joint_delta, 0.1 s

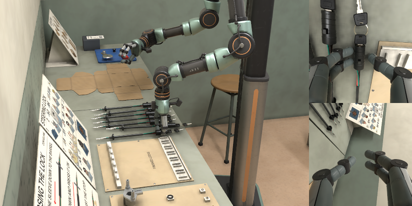R joints -1 0 76 84 -59 -107, 505 -36 201, 47 86 -21, -1 24 97, 16, tips 0 -17 146, 12 16 147, -12 16 147. L joints -18 18 90 18 -71 -72, 294 347 19, 0 0 -100, -30 95 0, 26, tips 0 22 145, 12 -21 147, -12 -21 147. Torso joints 931. Base. Camera 213 1824 804, 7 -91 -41, -100 -8 1

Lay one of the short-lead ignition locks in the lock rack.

R500500500500500500501t500500500i500501500m500501500 L500500501500500500489t500493500i500507500m500507500 B500500500
